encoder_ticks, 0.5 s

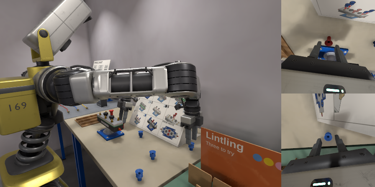R joints 96 58 -114 83 -84 71 -66, 483 -372 53, 0 0 -100, 100 0 0, 44. L joints 92 15 -111 76 108 -82 42, 447 74 55, -25 7 -97, -25 -97 0, 44. Torso joints 409. Base. Camera -137 -681 405, 70 69 -20, 70 -71 -5
3141,2704,746,2994,1089,2859,1297,44,3096,2223,790,2911,3273,1110,2523,44,409,0,0,2048

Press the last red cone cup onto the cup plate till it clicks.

3141,2704,746,2994,1089,2859,1297,44,3066,2214,782,2894,3254,1130,2518,44,409,0,0,2048
